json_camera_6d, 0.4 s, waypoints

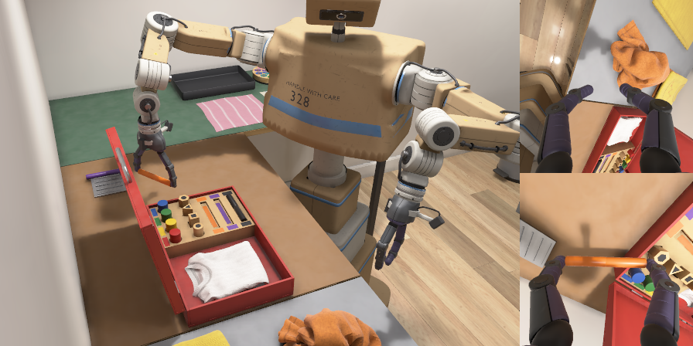R -299 6 1432, -2 83 55, 84 31 -44, 120, tips 0 -69 146, 0 68 147. L 272 192 1094, -28 94 21, -57 1 -82, 40, tips 0 28 146, 0 -28 147. Base. Camera 905, 1 -83 -55
{"right": {"position": [-0.299, 0.006, 1.432], "rotation": [0.543, -0.456, 0.706, 0.840, 0.311, -0.445], "gripper": 0.120, "thumb": [0.000, -0.069, 0.146], "index": [0.000, 0.068, 0.147]}, "left": {"position": [0.272, 0.192, 1.094], "rotation": [0.777, 0.345, -0.527, -0.566, 0.014, -0.825], "gripper": 0.040, "thumb": [0.000, 0.028, 0.146], "index": [0.000, -0.028, 0.147]}, "base": [0.000, 0.000, 0.000]}

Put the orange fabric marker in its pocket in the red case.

{"right": {"position": [-0.180, 0.051, 1.376], "rotation": [0.879, -0.254, 0.404, 0.477, 0.492, -0.728], "gripper": 0.105, "thumb": [0.000, -0.064, 0.147], "index": [0.000, 0.061, 0.149]}, "left": {"position": [0.273, 0.192, 1.094], "rotation": [0.777, 0.345, -0.527, -0.565, 0.014, -0.825], "gripper": 0.040, "thumb": [0.000, 0.029, 0.146], "index": [0.000, -0.028, 0.147]}, "base": [0.000, 0.000, 0.000]}
